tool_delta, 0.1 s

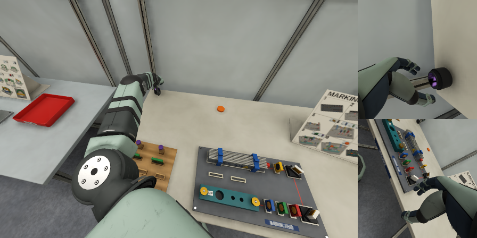R 543 471 -183, 0 100 0, -25 0 97, 51, tips 12 8 104, 20 71 105, 5 71 105, -8 34 56. L -160 583 766, -43 82 38, -64 1 -76, 62, tips 13 -2 104, 20 -76 105, 5 -76 105, -8 -34 55. Base. Head 40 52. Camera 654, 0 78 62, 100 0 0

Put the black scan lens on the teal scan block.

R500500500500500500501t500499500i500500500m500500500r500500500 L503499502500500500501t500500500i500500500m500500500r500500499 B500500500
